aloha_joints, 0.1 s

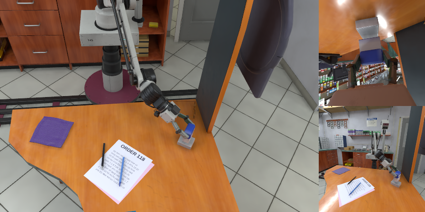R joints -12 65 124 45 55 119, 971 339 857, 45 68 -57, -84 55 -1, 64. Torso joints 266. Base. Camera 1715 14 1862, -66 15 -73, 15 99 7
[-0.202, 1.129, 2.165, 0.789, 0.954, 2.085, 0.51, 0.266, 0.000, 0.000, 0.000]

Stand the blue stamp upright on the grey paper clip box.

[-0.202, 1.134, 2.174, 0.789, 0.955, 2.085, 0.39, 0.266, 0.000, 0.000, 0.000]
